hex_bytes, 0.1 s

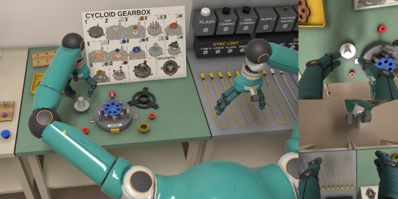R 333 876 817, 0 100 0, -99 0 -13, 126, tips 0 -75 146, 12 74 147, -12 74 147. L -223 988 972, 0 100 0, 100 0 1, 41, tips 0 32 145, 12 -26 146, -12 -26 147. Base. Camera 1081, 3 72 69, 100 -4 0

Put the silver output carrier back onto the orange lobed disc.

800800800800800800000800800800800800800800800800801802808800800800B728008008008008217FA8008257FA800800800
